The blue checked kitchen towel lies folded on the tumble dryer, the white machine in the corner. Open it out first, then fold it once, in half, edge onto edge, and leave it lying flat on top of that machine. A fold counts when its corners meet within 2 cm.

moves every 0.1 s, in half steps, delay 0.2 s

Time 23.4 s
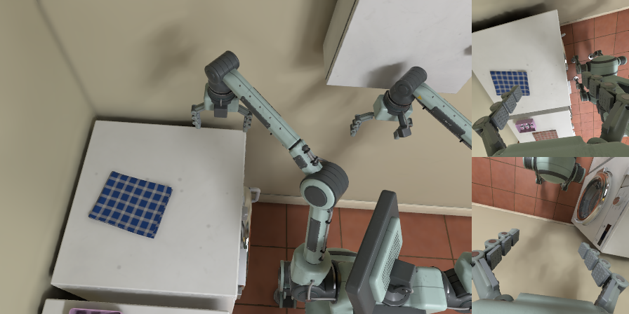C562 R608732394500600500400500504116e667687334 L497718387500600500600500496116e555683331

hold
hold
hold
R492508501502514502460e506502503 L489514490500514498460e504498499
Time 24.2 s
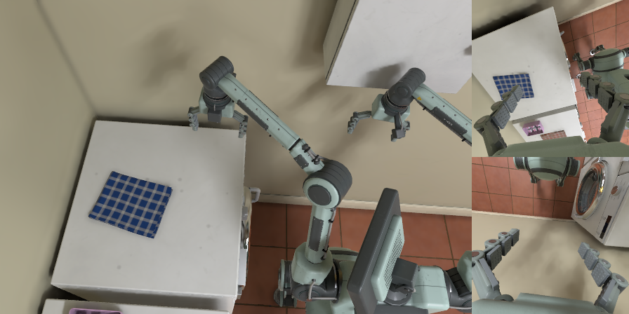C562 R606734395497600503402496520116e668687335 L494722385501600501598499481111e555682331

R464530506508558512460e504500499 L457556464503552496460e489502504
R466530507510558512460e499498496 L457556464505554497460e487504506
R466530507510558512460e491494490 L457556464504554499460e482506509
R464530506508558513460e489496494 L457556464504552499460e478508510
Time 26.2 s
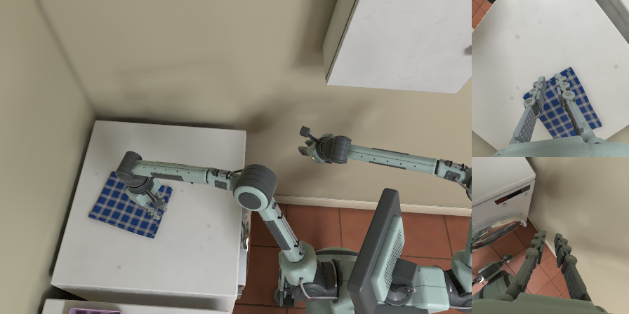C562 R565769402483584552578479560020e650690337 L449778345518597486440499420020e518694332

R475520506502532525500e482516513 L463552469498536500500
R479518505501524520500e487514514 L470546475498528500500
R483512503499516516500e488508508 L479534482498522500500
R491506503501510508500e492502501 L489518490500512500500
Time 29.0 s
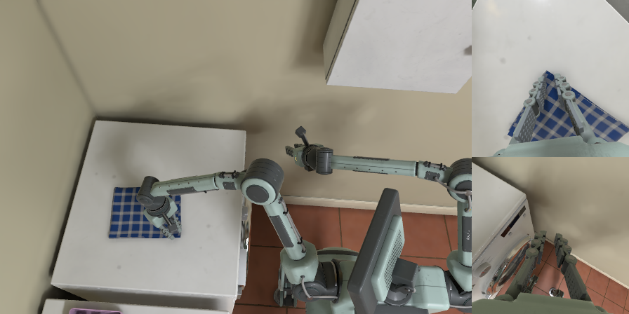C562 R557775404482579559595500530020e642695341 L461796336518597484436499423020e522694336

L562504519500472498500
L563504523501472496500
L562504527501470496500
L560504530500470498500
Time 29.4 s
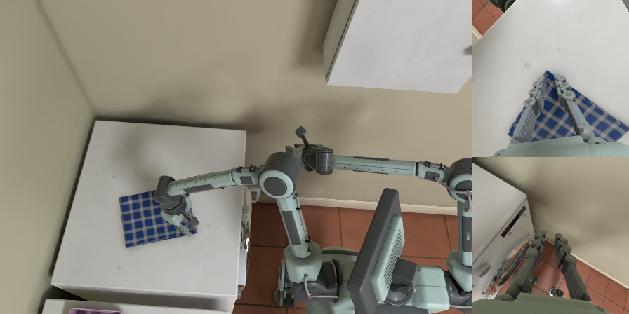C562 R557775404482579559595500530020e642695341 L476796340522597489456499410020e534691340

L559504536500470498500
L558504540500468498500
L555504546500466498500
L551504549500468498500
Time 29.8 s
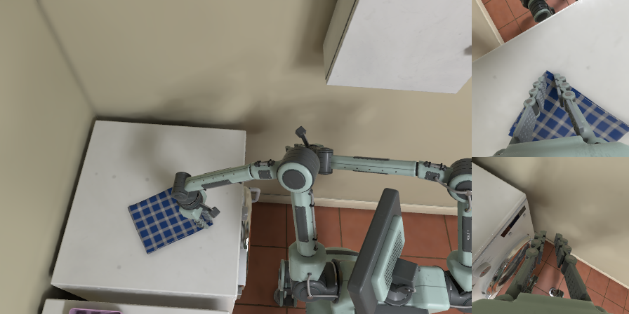C562 R557775404482579559595500530020e642695341 L486796347524597493474500403020e542691343

L546504552500468498500
L544504554500468498500
L539504555502468498500
L535504557502468498500
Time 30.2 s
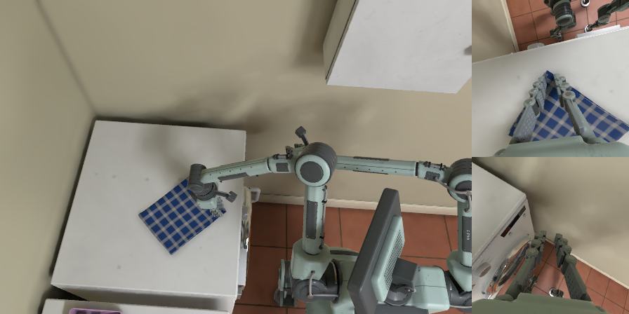C562 R557775404482579559595500530020e642694341 L498796358524597500502499400020e555693348

L529504558502468498500
L525504559500470498500
L520504560500472498500
L517504558502472498500
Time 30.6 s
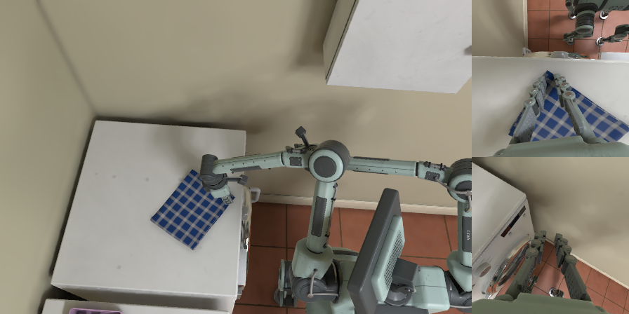C562 R557775404482579559595500530020e642694341 L504796370524597506525500403020e563696353

L515504557502472498500
L511504555502474498500
L509504552502476500500
L508504550502478500500
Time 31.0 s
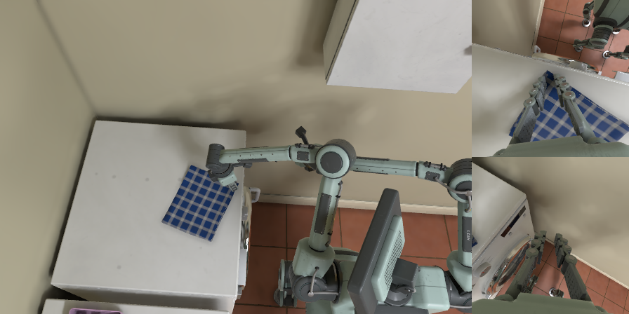C562 R557775404482579559595500530020e642694341 L507796382522597511544500410020e568700356

L506504548502478498500
L503504545502480498500
L503504541500484500500
L504504537500486500500e500504502
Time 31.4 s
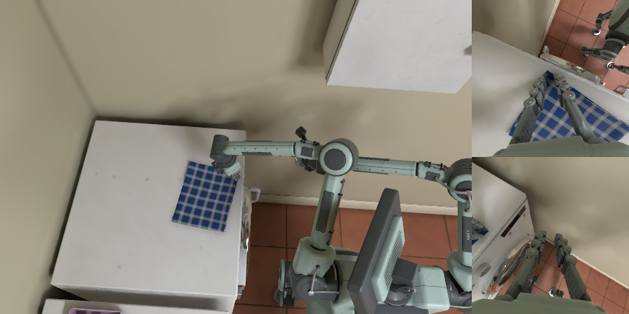C562 R557775404482579559595500530020e642694341 L508796390520597514557500418020e570703359

L502504523
hold
R500500502 L501504504
hold
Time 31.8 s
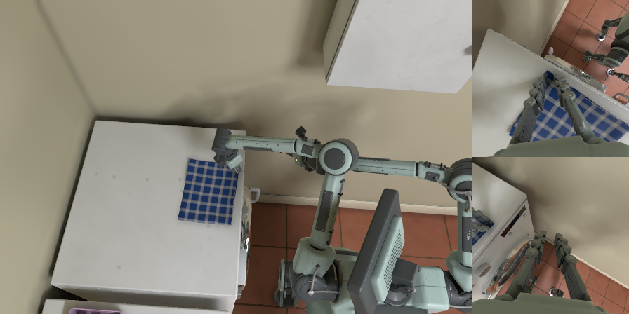C562 R557775404482579559595500530020e642695341 L508796396519597515563500422020e570704360

hold
L502506502
L502508502
hold
L502506502502500498490
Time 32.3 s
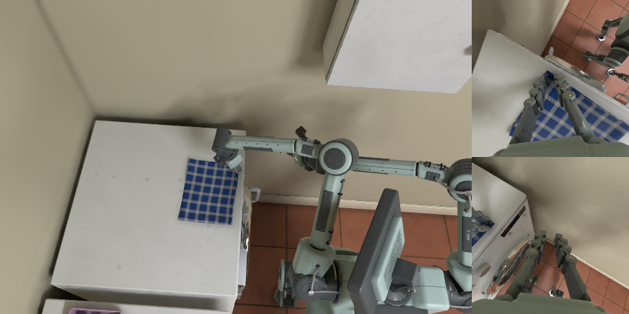C562 R557775404482579559595500530020e642695341 L508796396519597516563500422020e571704360

L501506504502500498490
L501506504500500500490
hold
hold
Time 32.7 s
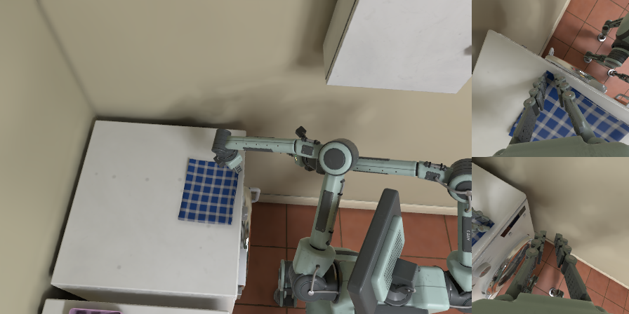C562 R557775404482579559595500530020e642695341 L508796396519597516563500423020e571704359

L500506502500500498493
L500506500500500498497
hold
hold
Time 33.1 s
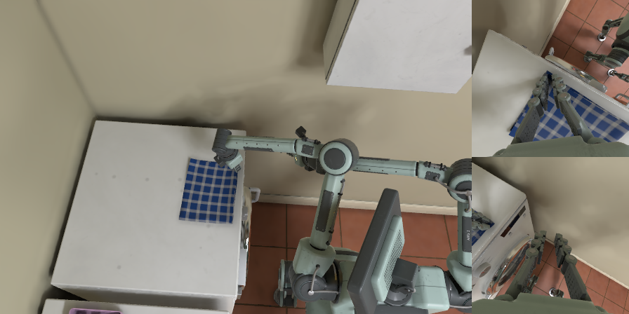C562 R557775404482579559595500530020e642695341 L508796396519597516563500423003e570704360

hold
hold
hold
L500502500500500500495
L500502502e495492493
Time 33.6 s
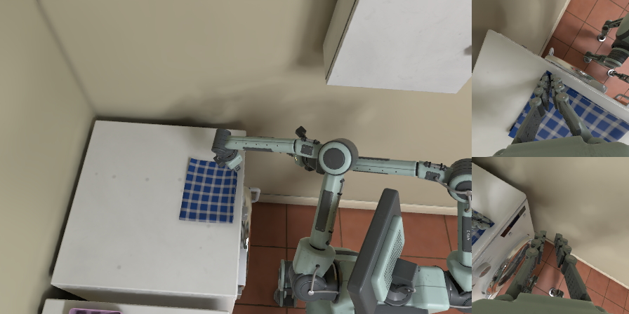C562 R557775404482579559595500530020e642695341 L508796396519597516563500423004e570704360

L500504502e491490492
hold
hold
hold
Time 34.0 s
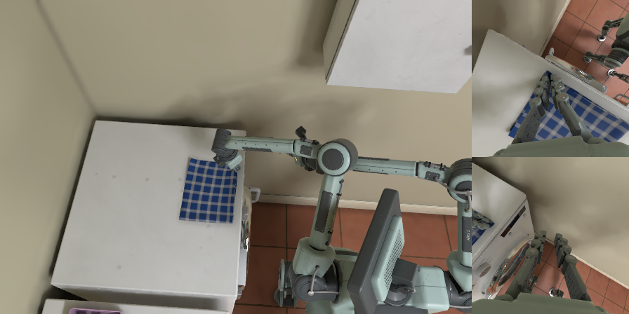C562 R557775404482579559595500530020e642695341 L508796396519597516563500423004e569703359

hold
hold
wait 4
L498490500
L494480499
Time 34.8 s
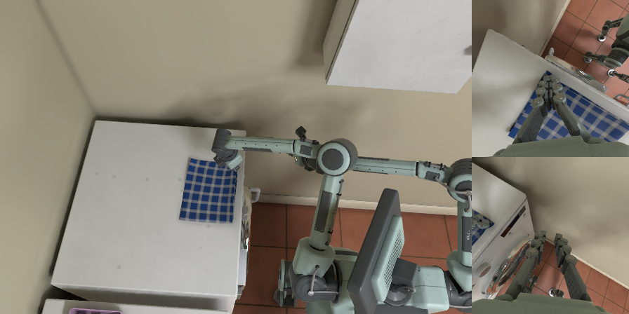C562 R557775404482579559595500530020e642695341 L508796396519597516563500423000e569703359

L492472499
L492474497
L494484497
hold
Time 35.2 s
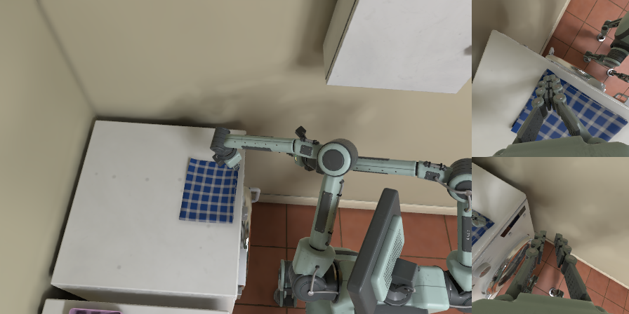C562 R557775404482579559595500530020e642695341 L507792396519597516563500423000e569701357

hold
hold
L500500502490478500522
L498500502482454499500e517520517
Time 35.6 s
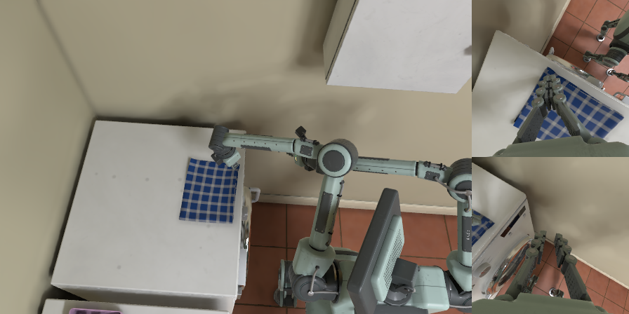C562 R557775404482579559595500530020e642695341 L507791395519597516563500423000e569701357

L498502500476442498500e507508507
L496502499474438500500e494498499
L498500500474438500500e490500500
L500500500474438500500e487502504
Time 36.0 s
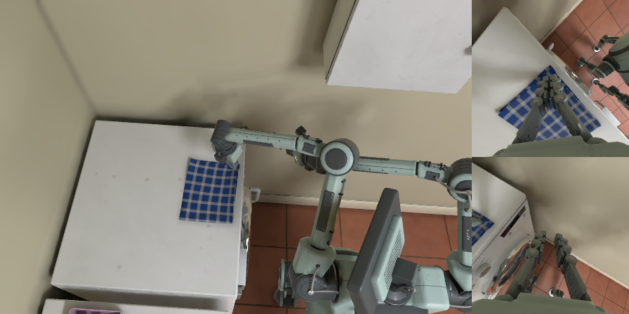C562 R557775404482579559595500530020e642695341 L506791395515599506588489455011e570703359

L500502500473438502500e487504506
L502504500473436502500e483502505
L504504501473436504500e477498502
L504504501473438506500e475500502
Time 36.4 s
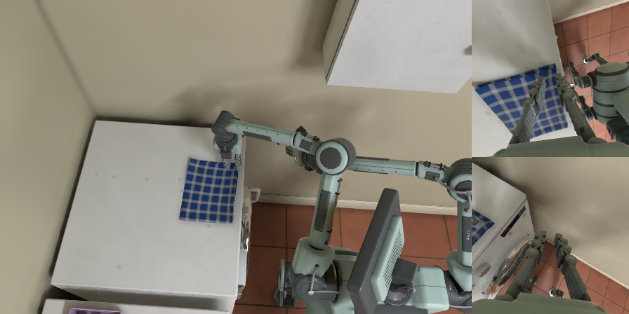C562 R557775404482579559595500530020e642695341 L506791396515599495599485497022e569704360

L504504499473442506500e477504506
L504504499475446504500e478508510
L504504501479454503500e482510509
L504504501483462503500e483508505
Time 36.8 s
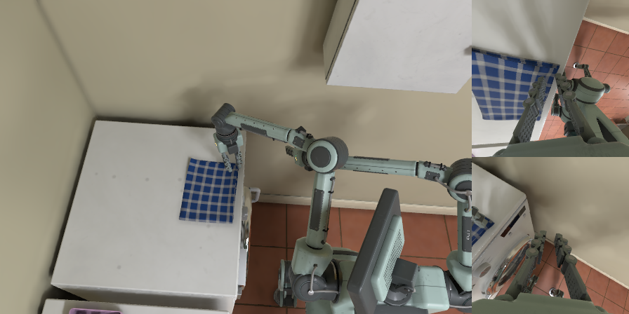C562 R557775404482579559595500530020e642695341 L507792395516597481590493543022e564704361

L504502501491478503500
hold
hold
hold
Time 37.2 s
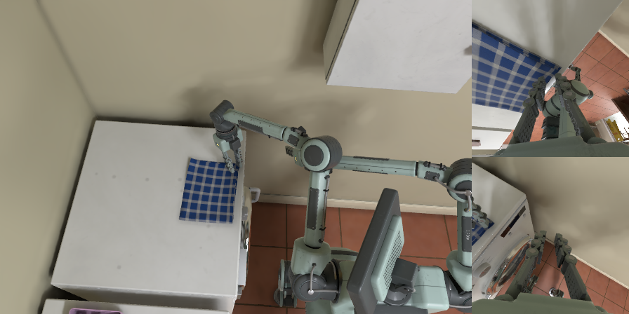C562 R557775404482579559595500530020e642695341 L508792396519595476578500563022e560706362

L498502500
L498512500
L498524498
L498528498e493504505
L500524500
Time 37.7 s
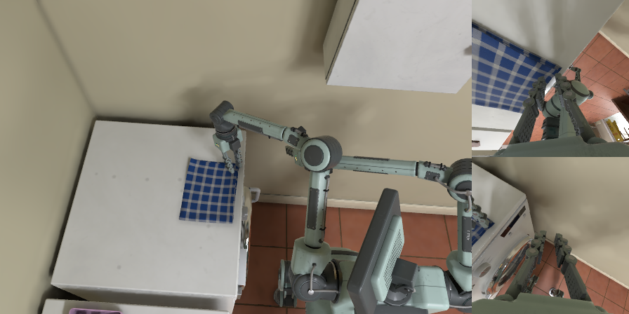C562 R557775404482579559595500530020e642695341 L508794395519595476578500563022e560707363

hold
L500512500
L498510500
L498508500498500500490
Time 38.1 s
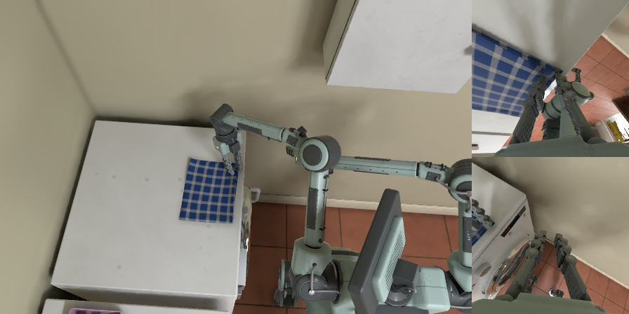C562 R557775404481579559595500530020e642695341 L508796395519595477578499563022e559707363

L498508500498500500490
L500508500500500502490
L500508500500500502500
L500506498498500500492
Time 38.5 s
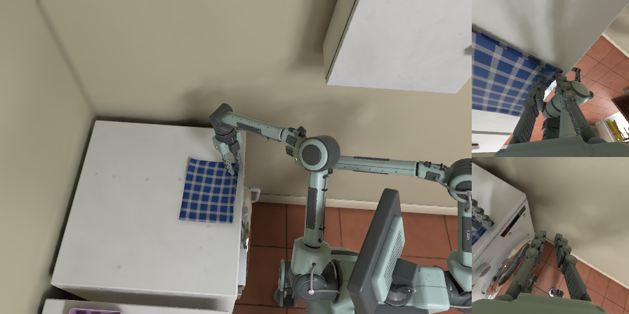C562 R557775404482579559595500530020e642695341 L507796395520595476578499563022e559707363

L498506498498500500500
hold
L500506500
hold
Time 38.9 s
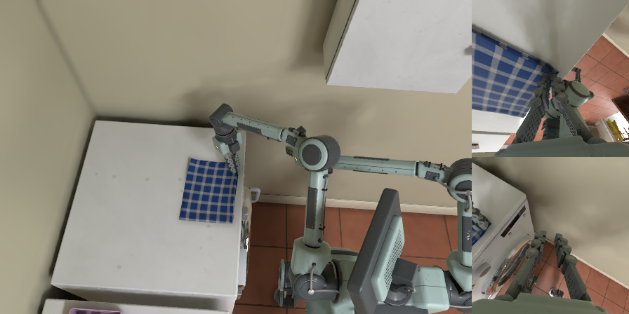C562 R557775404482579559595500530020e642695341 L507796395520595476578500563005e559707363

hold
L500502500500500500495
L500504500e493494495
Le491494494
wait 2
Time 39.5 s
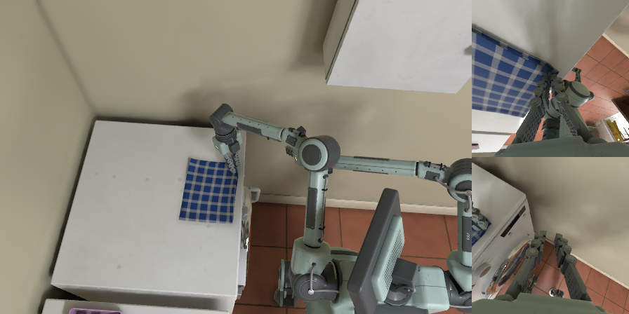C562 R557775404482579559595500530020e642695341 L507796395520595476578500563004e559706363

hold
hold
hold
hold
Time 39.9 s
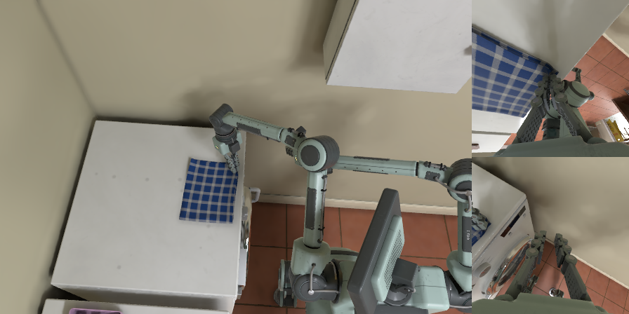C562 R557775404482579559595500530020e642695341 L507796395519595476578500563002e558706362

hold
R486506498500498500503 L487478496500502500500e504498499
R472512495500496500500e487514514 L475456492502506502500e511496498
R463512492502492502500e490522523 L465456490507516505500e515496496
R461510491506488503500e489518516 L461468489513526508500e515496494
R461510493506486503500e485512508 L459480489515530509500e508488489
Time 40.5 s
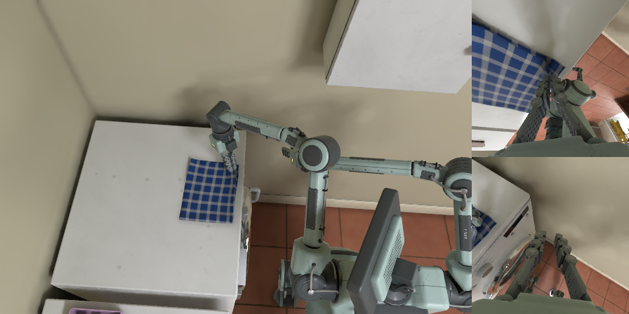C562 R553777403480579559595500532020e640696343 L504790394517596477580500560002e559705362

R461510493506484503500 L459484489515530509500
R461510491506484503500 L459486489515530509500
R461510491505484505500 L459484489515530509500
R461510491505484505500e491518515 L459486489514530511500
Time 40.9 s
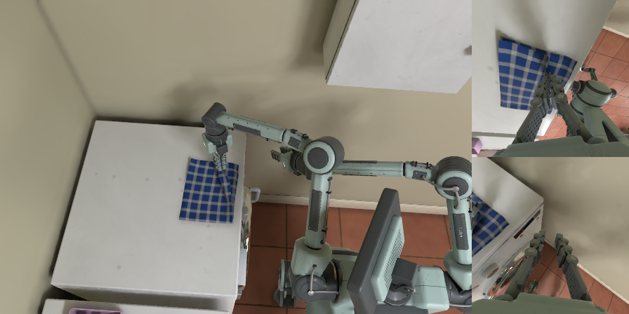C562 R543779401471575559590500544023e636700345 L494785391506599487593499538002e560701358

R463510492506484503500e494524523 L461486491514530511500
R461510491504484503500e492524521 L461486491515530509500
R459510491506484503500e492526523 L461484491515530509500
R453514492507478505500e495534530 L465488492513526508500
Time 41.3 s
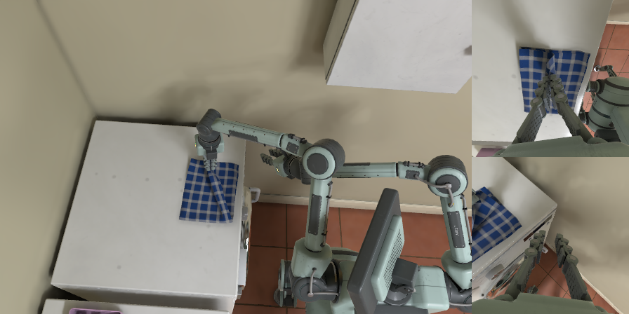C562 R534781400462572558584501554023e635704349 L485782389497600498599503516002e558696352

R445518491507472507500e498544538 L469492493511522508500
R441520488507470507500e497550540 L475496494509518506500
R441520488507468507500e492548533 L481496495507514505500
R441524488507472507500e489554531 L486498498505510505500
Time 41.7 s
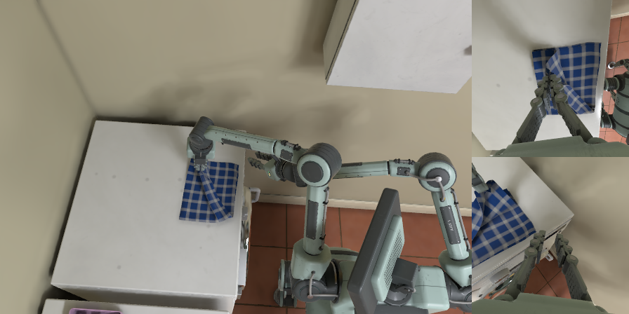C562 R524784398451568554574501567023e634711354 L478780388493600507600507500002e554692347

R445530491505478505500e481560527 L492498499504508503500
R453532492502486502500e480562525 L496500499
R463526494500490502500e489572531
R480514499e498554524
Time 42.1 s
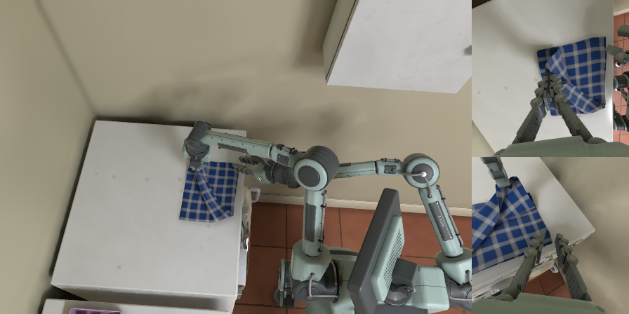C562 R511791395439565545560500580023e629726362 L476780387491599511599510493002e552690343

Re500522510
hold
hold
hold
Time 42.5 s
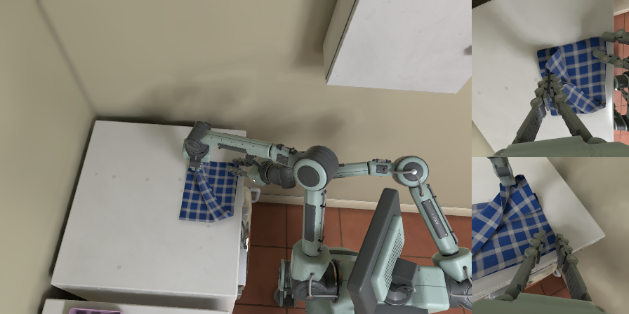C562 R508793395437564544558501582023e629733365 L476780387491599511599510493002e552689343

R500504498
R499514494
R497524491
R497526493
R498522498
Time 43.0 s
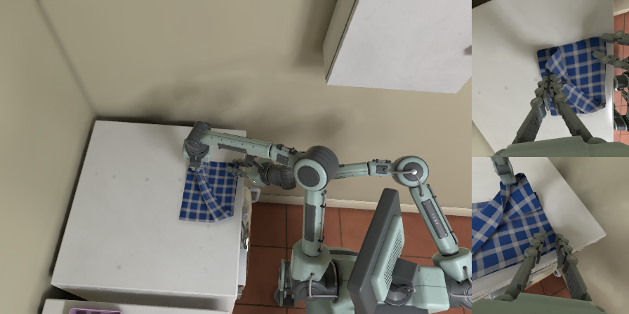C562 R508794394437564544558501582023e629734365 L476780387491599511599509493002e552689343

hold
R500514498 L498502502
R500512498
R498510500498500498490
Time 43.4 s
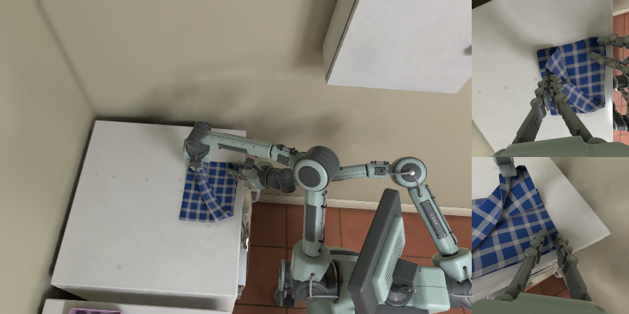C562 R508796394437563545558500582023e628735366 L476779387491599511599510493002e552689343

R498508500498500498490
R500508498496500497490
hold
R498506500498500500490
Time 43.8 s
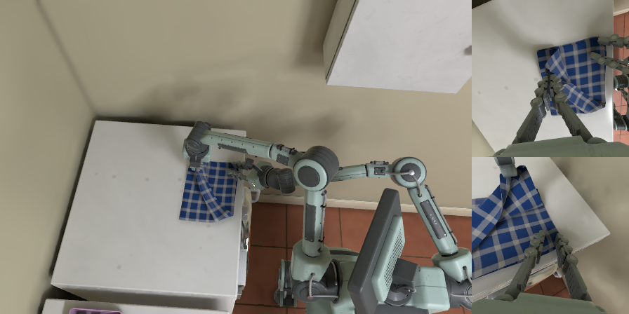C562 R508796394437563545558500582023e628735365 L476779387491599511599510493002e552689343

R498506500498500500493
hold
hold
hold
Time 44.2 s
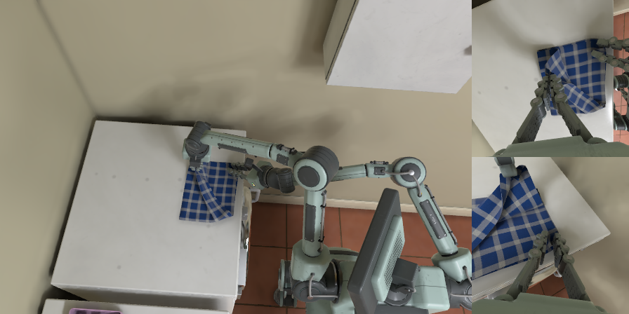C562 R508796394437564545558500582012e628735365 L476779387491599511599510493002e552689343

R500506498
R500508498
hold
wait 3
R500510498
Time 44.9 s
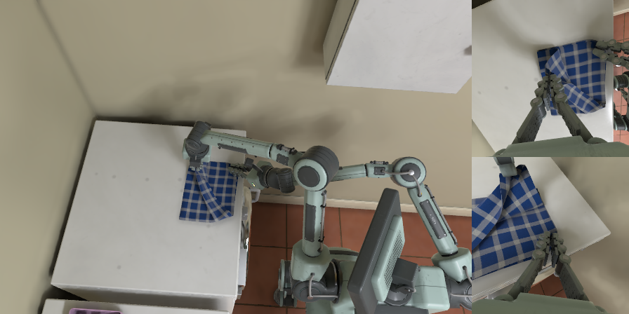C562 R508797394437563545558500582004e628735365 L476779387491599511599510493002e552689343

hold
hold
R500508498498500498495e509544518
Re509544518
R500508500498500500500
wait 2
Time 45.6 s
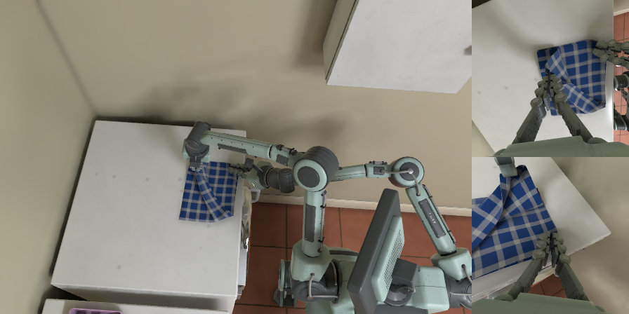C562 R508797393437564545558500582004e629740368 L476780387491599511599510493002e552690343

hold
hold
hold
hold
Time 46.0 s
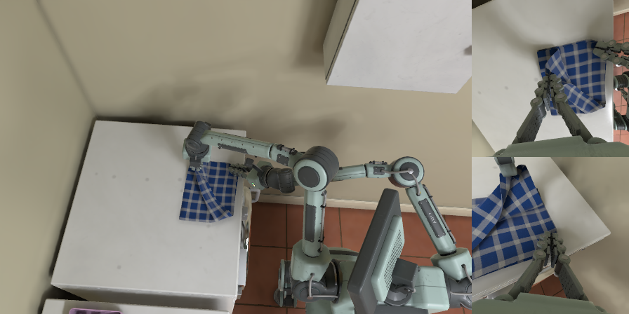C562 R508797394437563545558500582002e630740368 L476779387491599511599510493002e552690343

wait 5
R502494500500500500500 L493494503501508504500
R502478500502500502500 L487486504503514509500
R502460500503500505500 L485478504504518513500e503486482
R502454500505500507500 L485476506504520515500e503486480
R504458503505500507500 L487480506502520512500
